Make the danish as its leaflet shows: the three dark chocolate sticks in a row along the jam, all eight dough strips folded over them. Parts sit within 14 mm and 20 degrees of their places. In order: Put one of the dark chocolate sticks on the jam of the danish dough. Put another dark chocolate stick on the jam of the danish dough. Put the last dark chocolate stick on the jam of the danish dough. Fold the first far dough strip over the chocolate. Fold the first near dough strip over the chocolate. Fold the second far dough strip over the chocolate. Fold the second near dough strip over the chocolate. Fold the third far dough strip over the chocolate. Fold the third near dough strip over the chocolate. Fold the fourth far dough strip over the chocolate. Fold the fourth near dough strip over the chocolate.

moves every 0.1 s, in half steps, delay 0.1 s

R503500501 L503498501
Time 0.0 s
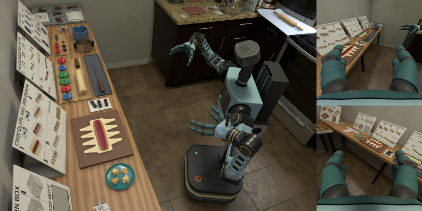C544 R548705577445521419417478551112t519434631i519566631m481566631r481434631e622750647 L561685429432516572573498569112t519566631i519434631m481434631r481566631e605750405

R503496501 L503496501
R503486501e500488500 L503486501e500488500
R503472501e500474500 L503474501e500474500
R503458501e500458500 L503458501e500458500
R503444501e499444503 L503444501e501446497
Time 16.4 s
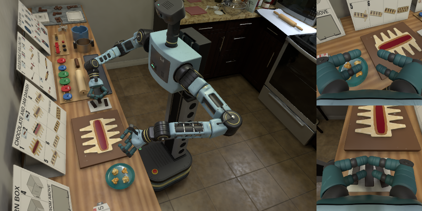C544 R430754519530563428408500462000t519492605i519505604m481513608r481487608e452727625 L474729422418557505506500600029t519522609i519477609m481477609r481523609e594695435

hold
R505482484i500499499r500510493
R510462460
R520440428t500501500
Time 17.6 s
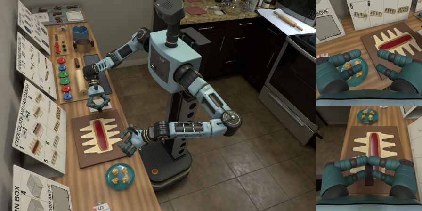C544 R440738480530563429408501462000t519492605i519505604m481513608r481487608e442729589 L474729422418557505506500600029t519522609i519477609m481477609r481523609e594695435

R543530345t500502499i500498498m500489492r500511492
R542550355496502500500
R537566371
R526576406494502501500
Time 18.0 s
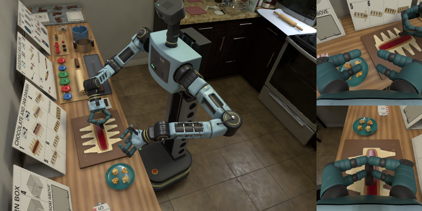C544 R446742455530563429408501461000t519492605i519505604m481513609r481487608e446726567 L474729422418557505506500600029t519522609i519477609m481477609r481523609e594695435

R519576442
R509568475i500498499
R502556492
R500538500
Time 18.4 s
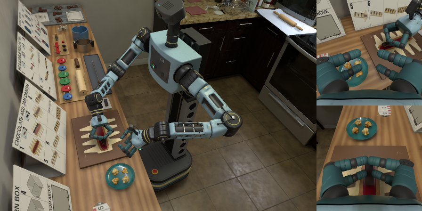C544 R450753442530562427408500462000t519492605i519505603m481513609r481487608e452726556 L474729422418557505506500600029t519522609i519477609m481477609r481523609e594695435

hold
Rr500511493
Rt500501500
Rm500490492
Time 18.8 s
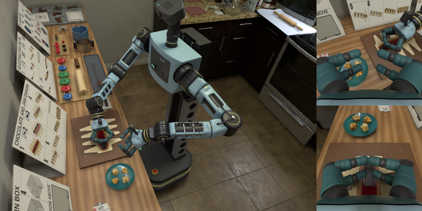C544 R450757442530561427407499462000t519492605i519505604m481513608r481487608e454727556 L474729422418557505506500600029t519522609i519477609m481477609r481523609e594695435

hold
Rt500499500i500500499m500491494r500509494
Rt500494502i500507503m500498497r500502498
R502500504t500489503i500515505m500507500r500493500
Rt500487503i500517505m500510501r500490501
R501482506m500511501r500489501
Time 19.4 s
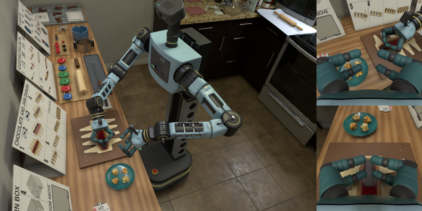C544 R450758442529562427407499462007t519487607i519510606m481513608r481487608e454727556 L474729422418557505506500600029t519522609i519477609m481477609r481523609e594695435

R499450512m500507501r500493501
R495420537500502500500m500503500r500498500e467492531
R488402579503502501500
R485406624504502500500m500499500
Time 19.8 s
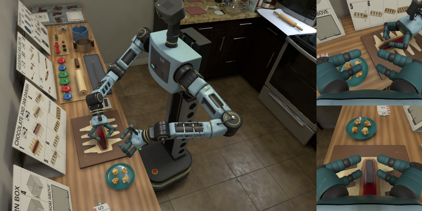C544 R449750444529562427407499463029t519478609i519522609m481523609r481477609e452726558 L474729422418557505506500600029t519522609i519477609m481477609r481523609e594695435

R481422658504502500500
R479444680502504499500
R478466690
R478486694502502499500
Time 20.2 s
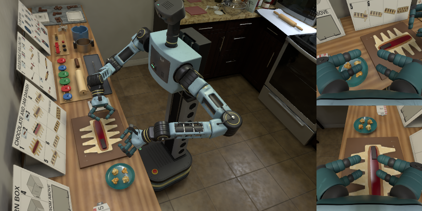C544 R446738468526563427406499466029t519477609i519523609m481522609r481478609e445729576 L474729422418557505506500600029t519522609i519477609m481477609r481523609e594695435

R479504696502502499500
R482524694
R482546689502502499500
R486570671
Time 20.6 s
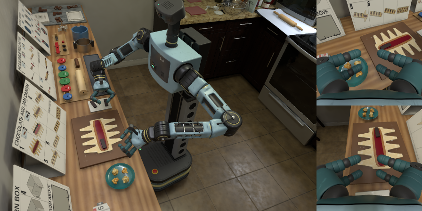C544 R442739498524562426405499468029t519477609i519523609m481522609r481478609e446731605 L474729422418557505506500600029t519522609i519477609m481477609r481523609e594695435

R487592644
R491600605502500499500
R494594565
R497572533
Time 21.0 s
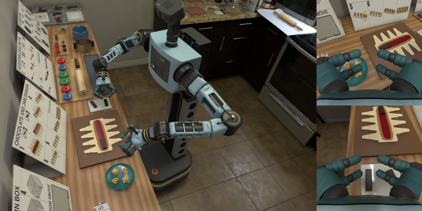C544 R440752520524563426405500469029t519477609i519523609m481522609r481478609e455725630 L474729423418557505506500600029t519522609i519477609m481477609r481523609e594695435

R500544516
hold
hold
hold
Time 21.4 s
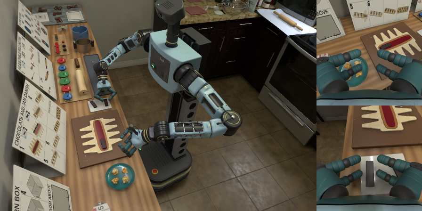C544 R440760523524563426405500469029t519477609i519523609m481522609r481478609e458725633 L474729422418557505506500600029t519522609i519477609m481477609r481523609e594695435

hold
R499504503t500505500i500495500m500495500r500505500
R499508503
R499510503i500495500m500495500
R499510503500498500500t500505500i500495500m500495500r500505500
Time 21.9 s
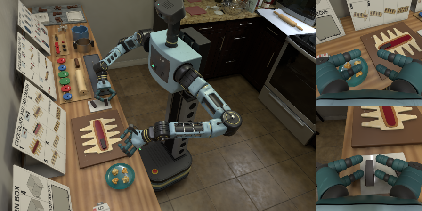C544 R440760523524563426405500469023t519481609i519520609m481519609r481480609e458725633 L474729422418557505506500600029t519522609i519477609m481477609r481523609e594695435

R499510503t500505500i500495500m500495500r500504500
R499508503i500495500m500495500r500504500
R501508502t500505500i500495500m500495500r500504500
R501508502t500503500i500497500m500500501r500500501
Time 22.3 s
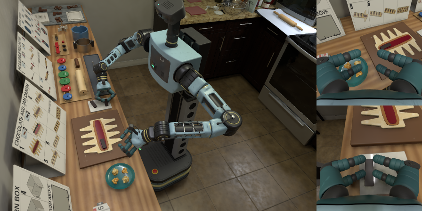C544 R439762523525563426405500468011t519487609i519514609m481514609r481485609e458725633 L474729422418557505506500600029t519522609i519477609m481477609r481523609e594695435

R501510502t500502498i500497497m500496497r500504497
Rt500504496i500492493m500490493r500510493
R501508502t500507494i500488490m500485489r500515489
R502504504t500506495m500485490
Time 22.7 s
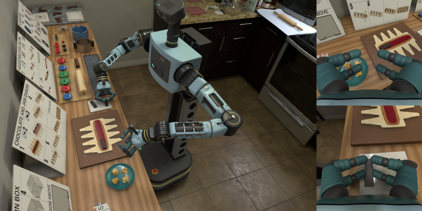C544 R439762523525563427405500468001t519491606i519508605m481513608r481486607e458725633 L474729422418557505506500600029t519522609i519477609m481477609r481523609e594695435

R502498504t500503498i500495497m500488492r500512492
R502488504t500501499i500497499
R502474504m500488491r500512492
R501462502i500498499m500488492
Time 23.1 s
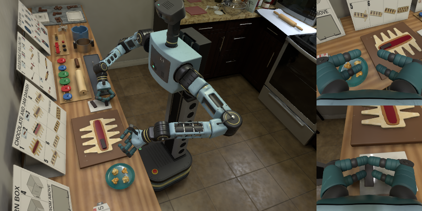C544 R440762523525564427405500468000t519493605i519505603m481512608r481487607e458725633 L473729422418557505506500600029t519522609i519477609m481477609r481523609e594695435

R501456502m500489492r500511492
R501456502
R501468502t500501499m500489492r500511493
hold
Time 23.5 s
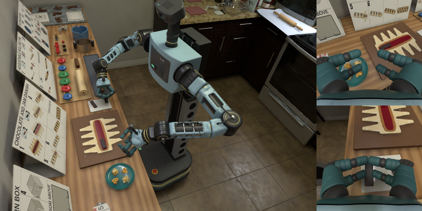C544 R439755523525563427405500468000t519492605i519504603m481512608r481487608e457723634 L474729422418557505506500600029t519522609i519477609m481477609r481523609e594695435

Ri500499499
hold
hold
R502482483m500490493
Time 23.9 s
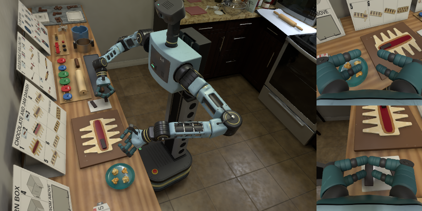C544 R439754523525563427405500468000t519492605i519505603m481512608r481487608e456723634 L474729422418557505506500600029t519522609i519477609m481477609r481523609e594695435

R502462462
R504440427500498500500
R505430400
R508434373500496500500r500510492
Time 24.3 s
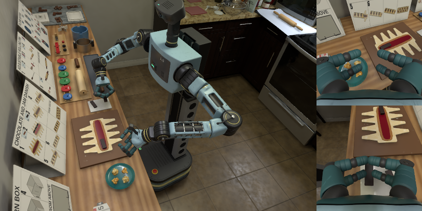C544 R440748516525563427405500468000t519492605i519505603m481512608r481487608e454725629 L474729423418557505506500600029t519522609i519477609m481477609r481523609e594695435

R509444357
R511464344498496501500
R513480339498496501500
R514502338
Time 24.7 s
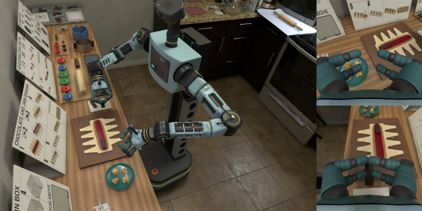C544 R440741497527563427406501466000t519492605i519505603m481512608r481487608e445730607 L473729422418557505506500600029t519522609i519477609m481477609r481523609e594695435

R515518342499496503500
R513540352496498502500
R513556368496498500500
R509568404
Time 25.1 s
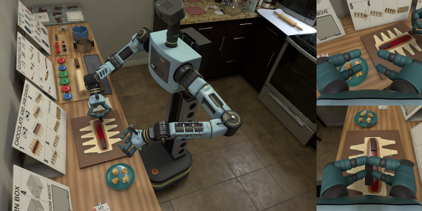C544 R442744468530563428407501463000t519492605i519505603m481512608r481487608e444730582 L474729422418557505506500600029t519522609i519477609m481477609r481523609e594695435

R507572442496500500500
R503568476
R501556493
R498536501
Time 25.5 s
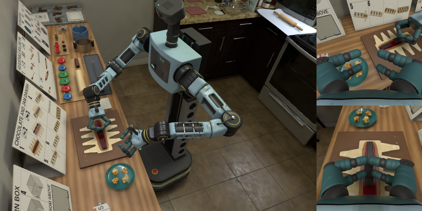C544 R443754458531562427408501462000t519492605i519505603m481513608r481487608e448731571 L474729422418557505506500600029t519522609i519477609m481477609r481523609e594695435

R501520502
hold
hold
hold
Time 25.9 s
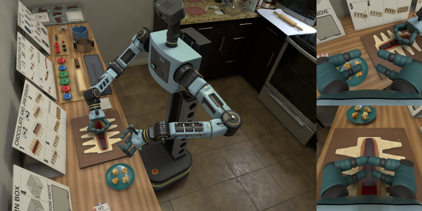C544 R443758458530561427407500462000t519492605i519505603m481513608r481487608e449732571 L474729422418557505506500600029t519522609i519477609m481477609r481523609e594695435

R502502504t500499500i500500499m500491493r500509494
R502500504t500494502i500507503m500498497r500502497
Rt500489503i500515505m500507500r500494500
R500494504t500487504i500517505m500510501r500491501
R498468508i500513504m500511502r500489502
R493438517r500493502
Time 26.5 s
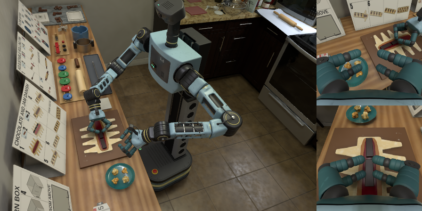C544 R443758458530562427407500462017t519483608i519516607m481517608r481484607e449732571 L474729422418557505506500600029t519522609i519477609m481477609r481523609e594695435

R479416550501494502500m500503501r500497501
R464408590504488503500e454472557
R450422630504482503500m500499500
R441444655503478501500
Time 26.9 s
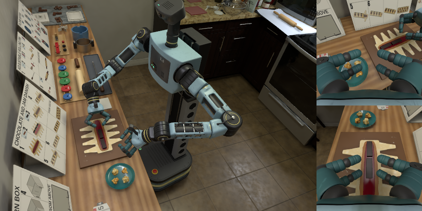C544 R441747464531562428408500461029t519478609i519522609m481523609r481477609e445730575 L474729422418557505506500600029t519522609i519477609m481477609r481523609e594695435

R438472670502476499500
R440494676502474499500
R443518676501474497500
R449542671499474498500
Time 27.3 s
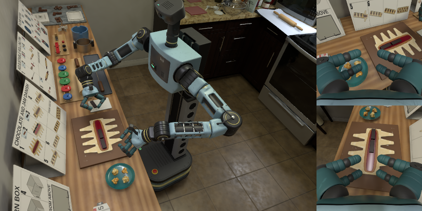C544 R431740489538563432413499451029t519478609i519523609m481522609r481477609e441727593 L474729422418557505506500600029t519522609i519477609m481477609r481523609e594695435

R459570647499478498500
R470588616499484498500
R482592576499490498500
R491580541
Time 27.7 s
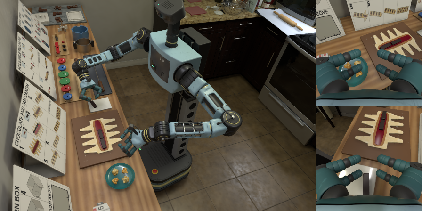C544 R424749513546562437419499441029t519478609i519523609m481522609r481477609e443727609 L474729423418557505506500600029t519522609i519477609m481477609r481523609e594695435

R497554520
hold
hold
hold
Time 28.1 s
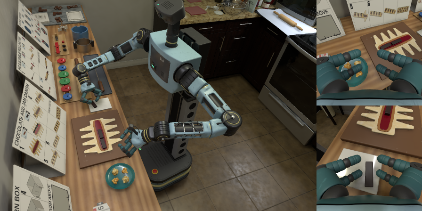C544 R423759518548562437421500439029t519478609i519523609m481522609r481477609e446729611 L473729422418557505506500600029t519522609i519477609m481477609r481523609e594695435

hold
hold
R499504503t500505500i500495500m500495500r500505500
R497508504500502500500
R498510505t500505500i500495500m500495500r500505500
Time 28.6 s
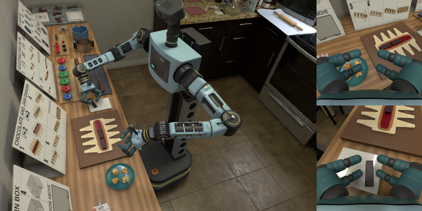C544 R423760518548562438421500439028t519478609i519522609m481522609r481478609e446729611 L474729422418557505506500600029t519522609i519477609m481477609r481523609e594695435

R500510504500504500500t500505500i500495500m500495500r500505500
R500508504t500505500i500495500m500495500r500505500
R501508502t500505500i500495500m500495500r500505500
R501508502500500500500t500505500i500495500m500495500r500505500
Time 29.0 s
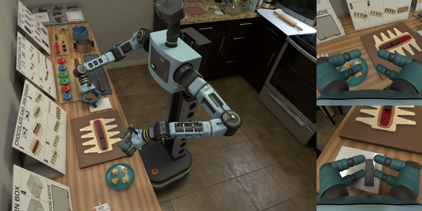C544 R423762518547562437420500441013t519486609i519515609m481515609r481485609e447729612 L474729422418557505506500600029t519522609i519477609m481477609r481523609e594695435

R501510502t500501500i500499500m500499500r500501500
R501510502t500502498i500496497m500495497r500505497
Rt500504496i500492494m500490493r500510493
Rt500507494i500489491m500486490r500514490
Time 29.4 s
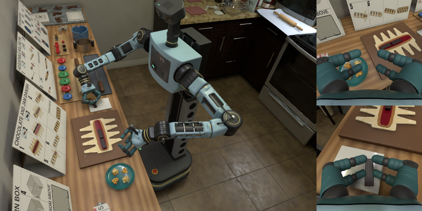C544 R423762518547562437420500440006t519489608i519511608m481514609r481486609e447729611 L474729422418557505506500600029t519522609i519477609m481477609r481523609e594695435

R501506502t500506495i500490492m500486490r500514490
R499498503t500502498i500496497m500489493r500511493
R499488503t500501500i500499500m500490494r500510494
R499476503i500499500
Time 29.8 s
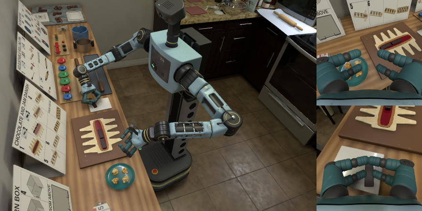C544 R423762518546562437420500440000t519493605i519505603m481513608r481487608e446729611 L474729422418557505506500600029t519522609i519477609m481477609r481523609e594695435

R501462502i500498499m500490493r500511493
R504454503t500501499i500498499r500510493
R504456503i500499499m500491493
R503468501m500491494r500509494
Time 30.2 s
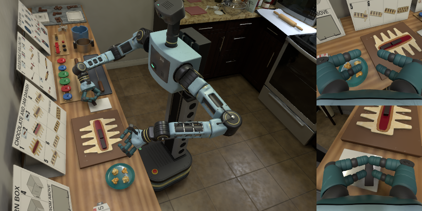C544 R423757518547562437420500441000t519493605i519505604m481513608r481487608e446728612 L473729422418557505506500600029t519522609i519477609m481477609r481523609e594695435

Rt500500499
Rt500500499i500500499m500492494
Rt500501500
Rt500501500i500499500m500491494
Ri500498499m500490493r500510493
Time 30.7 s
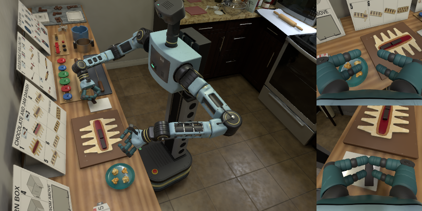C544 R423754518547562437420500440000t519493605i519506604m481513608r481487608e445727612 L474729422418557505506500600029t519522609i519477609m481477609r481523609e594695435

R502488492500502500500t500501499
R508468473501504502500
R516450441501510502500m500491493r500509493
R526438406503516501500m500491494
R537444375501520502500r500509494
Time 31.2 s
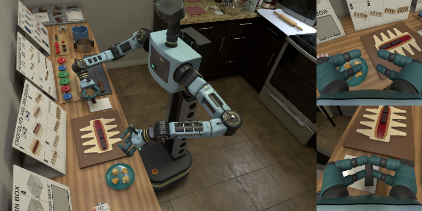C544 R424750515545563436419500442000t519493605i519506604m481513608r481487608e444727610 L473729423418557505506500600029t519522609i519477609m481477609r481523609e594695435

R547460352501524502500i500499500
R552488344498526501500
R558516346496528500500
R553540371495524498500i500499499
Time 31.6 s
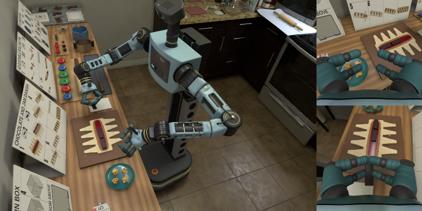C544 R429744493538564433412501452000t519493605i519506604m481513608r481487608e442728596 L474729422418557505506500600029t519522609i519477609m481477609r481523609e594695435

R542560409495518498500
R526566447
R513566477496506500500
R503550494
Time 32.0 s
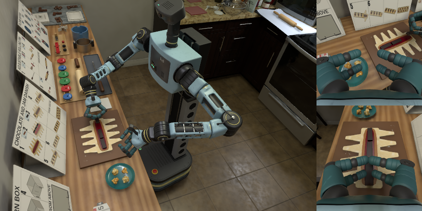C544 R436751475531562428408501461000t519493605i519506604m481513608r481487608e445732585 L474729422418557505506500600029t519522609i519477609m481477609r481523609e594695435

R501530502
hold
hold
hold
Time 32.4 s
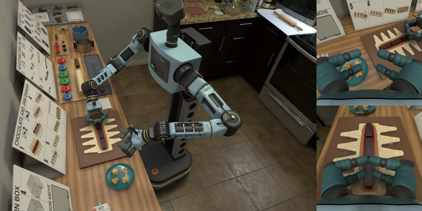C544 R436757474530561427407500462000t519493605i519506604m481513608r481487608e448734585 L474729422418557505506500600029t519522609i519477609m481477609r481523609e594695435

hold
Le496516502
L501498502e497534506
Le495552512
Le491566516
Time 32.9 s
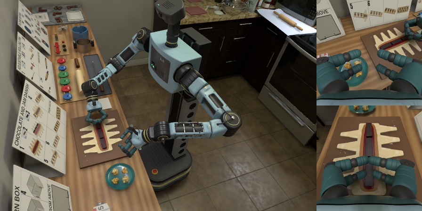C544 R436757474530561427407500462000t519493605i519506604m481513608r481487608e448734585 L474729422418557505506500600029t519522609i519477609m481477609r481523609e594697435

Le485576519
L498500505i500501500m500501500r500499500e480580522
Rt500497501i500503501m500495496r500505496 L481506508500496500500t500499500e473556508
R501500502t500491503i500510504m500503499r500498499 L461516512502490499500e466520487
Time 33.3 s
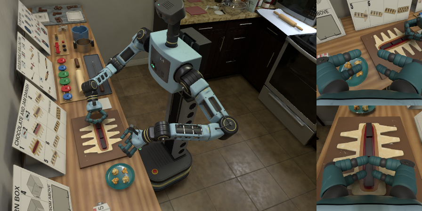C544 R436757474530561427407500462000t519493605i519506604m481513608r481487608e448734585 L474729422418557505506500600029t519522609i519477609m481477609r481523609e592709439

Rt500489504i500515505m500509501r500492501 L434528517501484497500e452496467
R502494504t500488503i500514504m500510501r500490501 L417538520499478498500e432510466
R499468507m500509501r500490501 L405542522500474500500
R498438517m500504501r500495501e479480511 L399544523500472500500
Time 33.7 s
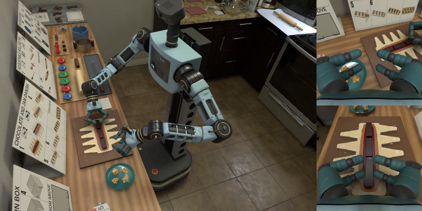C544 R436758474530561427407500462019t519482609i519518608m481518608r481482608e448734585 L465733424419558499499500600027t519521609i519478609m481478609r481522609e585711435

R487416552497506499500t500498500 L394544528500472500500
R475408593492512498500 L393544529500472500500
R465410633489518497500i500501500 L391544529498472501500
R461416655486520496500 L391544529498472501500
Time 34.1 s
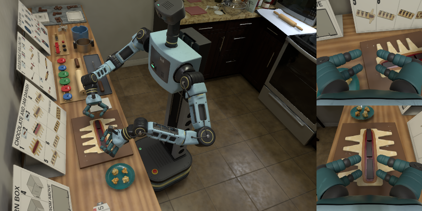C544 R435747480528560425406500465028t519478609i519522609m481523609r481477609e445732592 L449741426420559488484499599027t519521609i519478609m481478609r481522609e568725437

R461420662486520496500 L395548529497472499500
R462426657486520496500 L402552526499472498500
R468436633489516497500 L423558521499478498500
R477450604492512498500 L447564515500484500500
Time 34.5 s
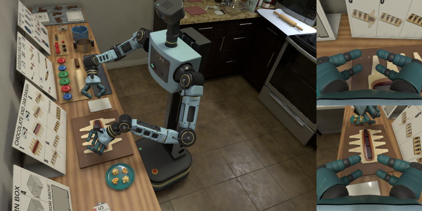C544 R428734504519554418403499477029t519477609i519523609m481523609r481477609e447728616 L432749430423559476470500595027t519521609i519478609m481478609r481522609e549735445

R487468564 L473562510
R495482532 L488556504
R499492512499500498500 L498538501
L502522499500498500500
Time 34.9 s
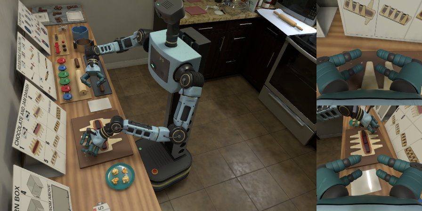C544 R425727517515550415402499482029t519477609i519523609m481523609r481477609e451723628 L425758432425560471464500593027t519521609i519478609m481478609r481522609e541738452

hold
hold
hold
hold
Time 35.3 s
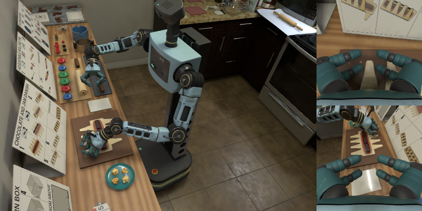C544 R424727518516550415402500482029t519477609i519523609m481523609r481477609e451723629 L424761432425560470463500593027t519521609i519478609m481478609r481522609e541739453

hold
hold
L502498499
L504498498
Le501496493
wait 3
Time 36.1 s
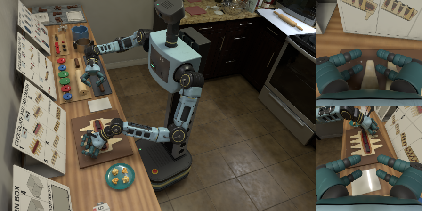C544 R425727518516550415402500482029t519477609i519523609m481523609r481477609e451723629 L425761432426560470463500593027t519521609i519478609m481478609r481522609e542739452

hold
L501500502t500489500i500511500m500511500r500489500
L499502503t500499500i500503499m500503499r500497499
Lt500496497i500507496m500507496r500493496
Lt500497496i500508494m500508494r500491493
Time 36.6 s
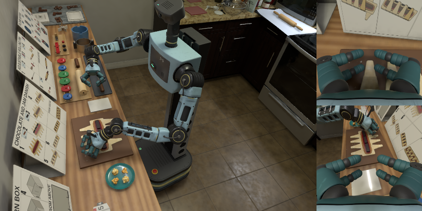C544 R425727518516550415402500482029t519477609i519523609m481523609r481477609e451723629 L425761432426560470463500593018t519517609i519482609m481482609r481518610e542739452

Lt500494495i500510493m500511492r500489492
L503500501m500509494
Lt500494497i500506497m500511494r500489494
L503498501r500489495
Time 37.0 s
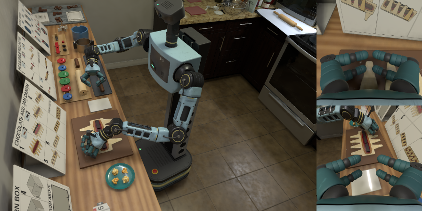C544 R424727518516550415402500482029t519477609i519523609m481523609r481477609e451723629 L424761432426560470463500593006t519513606i519491604m481487606r481514606e541739452

L503494501t500495498i500503500r500489494
L503490501t500496499i500503501m500512494r500488494
L504482500m500512493r500488493
L505474502499500503500
